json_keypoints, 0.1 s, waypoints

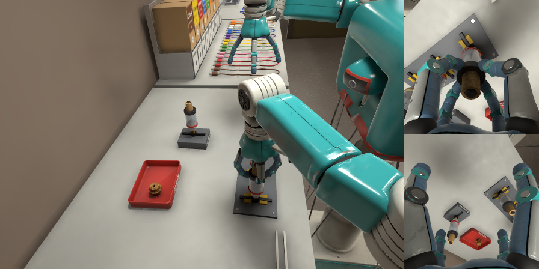R 416 -48 256, 0 0 -100, 0 100 0, 126, tips 0 -73 123, 72 0 123, 0 72 123, -72 0 123. L 405 287 115, 0 0 -100, -14 99 0, 31, tips 0 21 122, 22 0 122, 0 -23 122, -22 0 122. Base. Camera 425 689 564, 19 -76 -63, -98 -16 -10
{"right": {"points": [416.8, -48.4, 376.0, 416.4, -121.5, 256.0, 416.5, 24.6, 256.0], "thumb": [0.0, -72.6, 123.2], "index": [72.4, 0.0, 123.3], "middle": [0.0, 72.4, 123.3], "ring": [-72.4, 0.0, 123.3]}, "left": {"points": [405.0, 286.7, 234.9, 401.1, 312.1, 114.9, 408.5, 261.3, 114.9], "thumb": [0.0, 21.4, 121.8], "index": [22.5, 0.0, 122.2], "middle": [0.0, -23.3, 122.1], "ring": [-22.3, 0.0, 122.4]}, "base": [0.0, 0.0, 0.000]}

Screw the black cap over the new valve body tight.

{"right": {"points": [417.1, -48.4, 376.8, 416.9, -121.5, 256.8, 417.0, 24.6, 256.8]}, "left": {"points": [405.2, 287.0, 236.3, 409.2, 304.6, 116.3, 400.5, 269.3, 116.3], "thumb": [0.0, -9.3, 99.7], "index": [-19.9, 0.0, 86.0], "middle": [0.0, 19.2, 86.9], "ring": [21.7, 0.0, 84.9]}, "base": [0.3, 0.0, 0.000]}
